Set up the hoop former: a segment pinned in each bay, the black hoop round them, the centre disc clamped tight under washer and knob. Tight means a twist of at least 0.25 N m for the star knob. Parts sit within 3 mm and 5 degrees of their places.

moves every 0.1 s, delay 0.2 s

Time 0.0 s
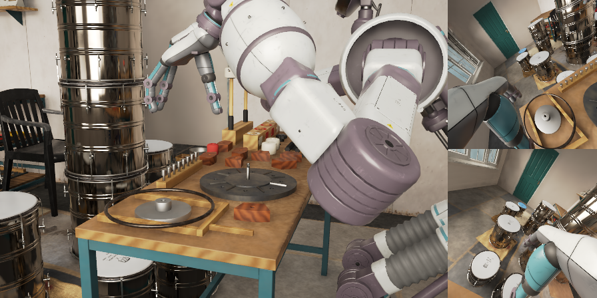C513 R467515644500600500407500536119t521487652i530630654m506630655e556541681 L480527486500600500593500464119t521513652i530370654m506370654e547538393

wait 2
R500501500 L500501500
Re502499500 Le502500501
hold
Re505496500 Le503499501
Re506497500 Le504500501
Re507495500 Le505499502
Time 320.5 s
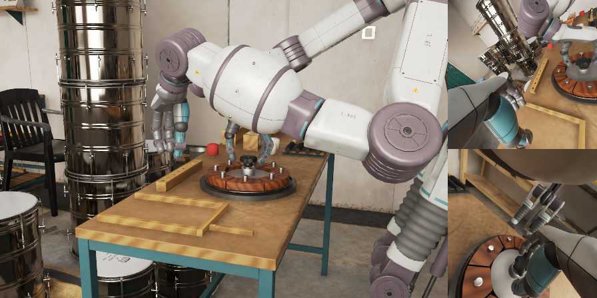C513 R518573558500600500599500484061t521517653i534599655m509599655e561502640 L470554500500600500548500412056t521481653i534404655m509403655e575537431

Rt500511500i500489500m500489500
Rt500510500i500498499m500500499
Rt500499500i499496499m500497499
Rt501507498i499493498m500494497
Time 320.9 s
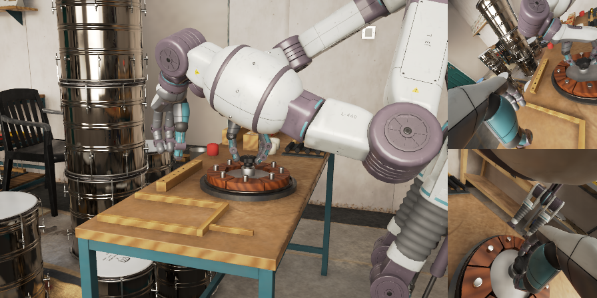C513 R518573558500600500599500484040t521529654i534589656m509590656e561502640 L470554500500600500548500412056t521481653i534404655m509403655e575537431

Rt501513496i498488498m500488497
Rt502519495i498486497m500487496
hold
R499500500500504500500
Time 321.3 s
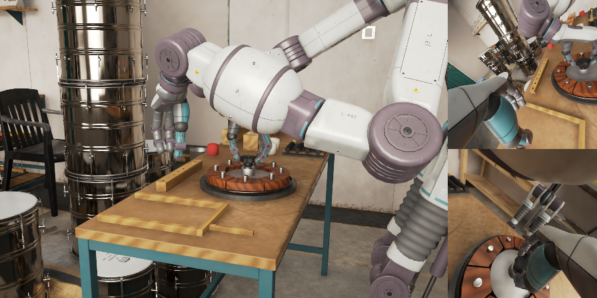C513 R518573558500600500599500484038t521531653i534589655m509590655e561502640 L470554500500600500548500412056t521481653i534404655m509403655e575537431

R499500500500509500500
R499500501500515500500
R499500501500520500500
R499500501500524500500
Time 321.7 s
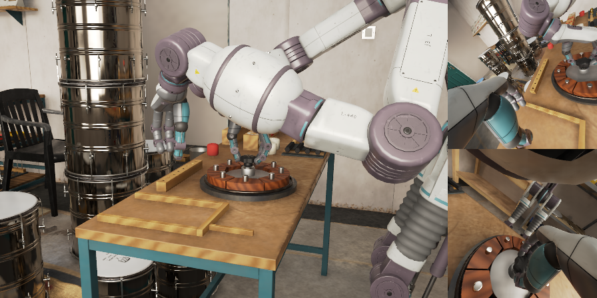C513 R519573558500600500597500476037t522531653i534588655m509589655e562503641 L470554500500600500548500412056t521481653i534404655m509403655e575537431

R499500501500527500500e518508519
R499500501500529500500e521508521
R499500501499530501500e523509521
R499500501499530501500
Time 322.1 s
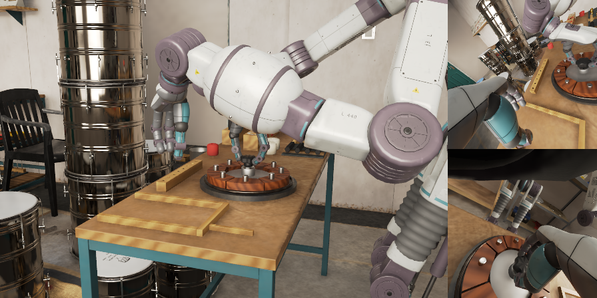C513 R519573558500600501583500445037t522531653i534588655m509589655e568506647 L470554500500600500548500412056t521481653i534404655m509403655e575537431

R499500500499530501500
R499500500499529500500
R500500500499529500500
R500500500499529501500
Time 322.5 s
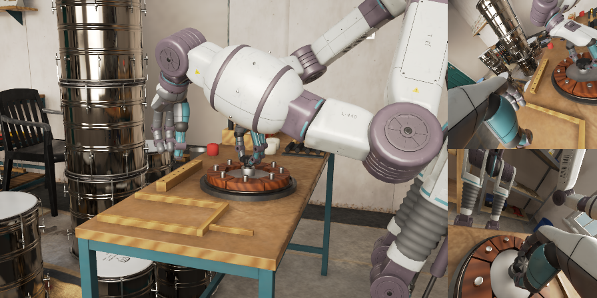C513 R519573558500600501553500415037t522531653i534588655m509589654e578510655 L470554500500600500548500412056t521481653i534404655m509403655e575537431

R500500500499530501500
R500500500499530501500e526506516
R500500500500529500500
R500500500500528500500
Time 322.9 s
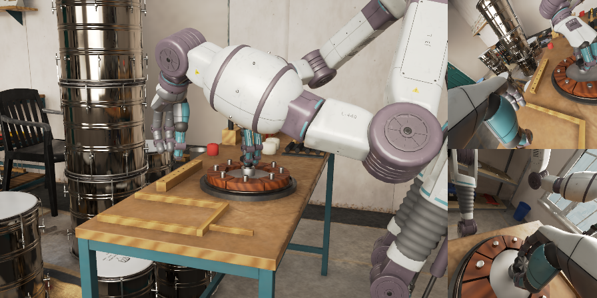C513 R519573558500600500514500401037t522530653i534588655m509588654e589514661 L470554500500600500548500412056t521481653i534404655m509403655e575537431

R500500500499529501500
R500500500499529501500t500519495
R500500500500529501500
R499500500500529501500
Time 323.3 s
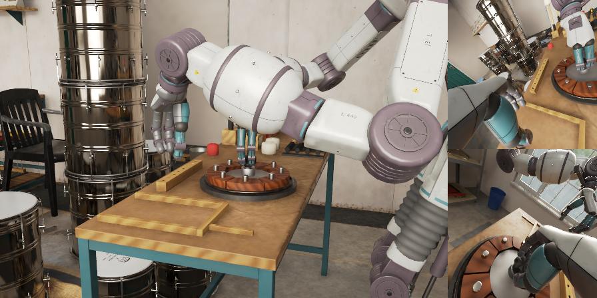C513 R520573558501600500473500404037t523530653i534587655m509588654e598517666 L470554500500600500548500412056t521481653i534404655m509403655e575537431

R499500500500529501500
R500500500500528501500i499489498m500491498
R499500499500528501500
R499500499500529501500
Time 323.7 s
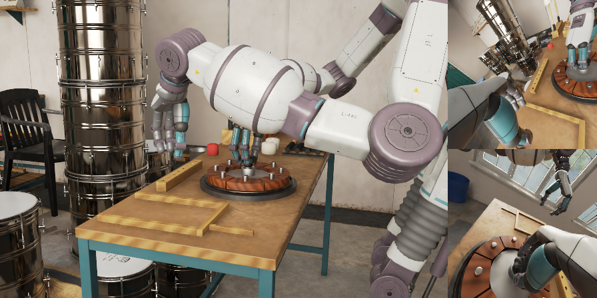C513 R520573558501600500437500423037t522530653i534587655m509588654e608524665 L470554500500600500548500412056t521481653i534404655m509403655e575537431

R499500499501529501500
R499500499501529500500
R499500499501529500500
R500500499501529500500
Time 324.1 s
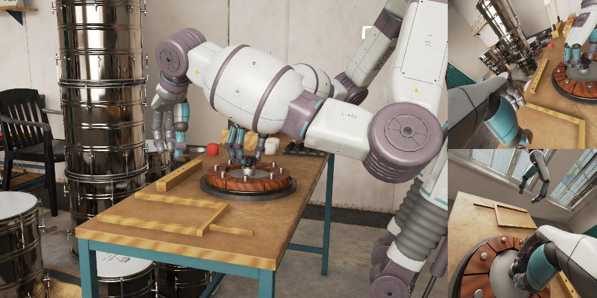C513 R520573558500600499411500455037t522529653i535586655m509587655e617534657 L470554500500600500548500412056t521481653i534404655m509403655e575537431

R499500499501529501500
R499500499501528501500e506520464
R499500499501528500500e503518463
R499500499501529500500e501517460
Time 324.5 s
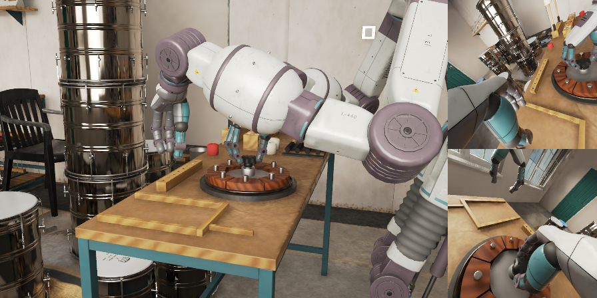C513 R520573557500600499400500495037t521529653i535585655m509587655e623544643 L470554500500600500548500412056t521481653i534404655m509403655e575537431

R499500499502529500500e500515458
R499500498502529499500e498513457
R499500498501528499500e496511457
R499500498501528499500e495509457
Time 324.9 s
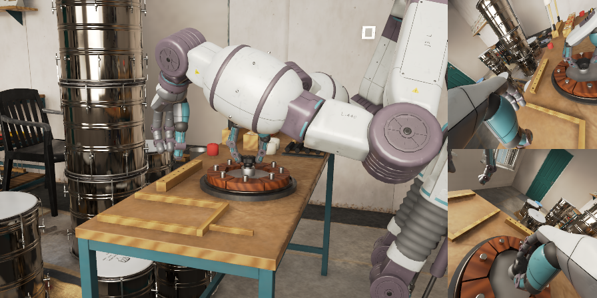C513 R519573557500600499406500535037t520529653i535585655m509587655e625551627 L470554500500600500548500412056t521481653i534404655m509403655e575537431

R499500498501528500500e493507457
R499500498502529499500t504522495i498492498e492505457
R499500499501528499500e491503458
R499500498501526499500e491501462
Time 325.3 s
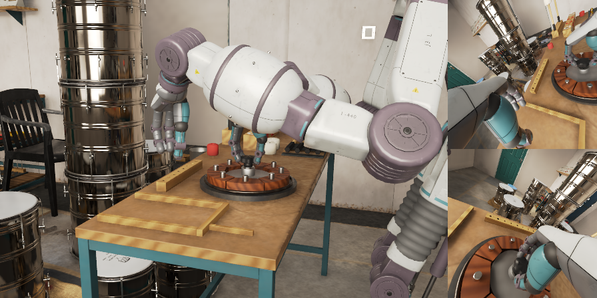C513 R519573557499600499428500570037t519529653i535585655m509587655e624555610 L470554500500600500548500412056t521481653i534404655m509403655e575537431

R498500498501522499500e498502456
R499500498501517499500e504502454
R499500498501512499500e507501460
R499500499e504500477
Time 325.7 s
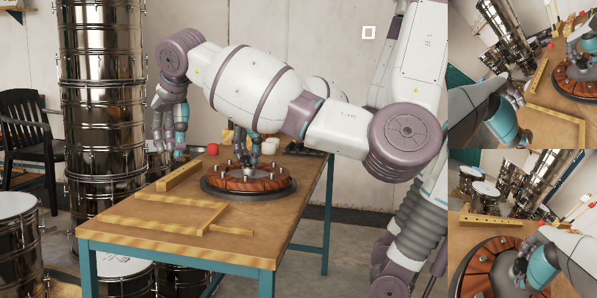C513 R519573557500600499457501590037t519529653i534585655m509587655e623556593 L470554500500600500548500412056t521481653i534404655m509403655e575537431

Re501500492
R499500499500500500500
Rt505521495m499492497
hold
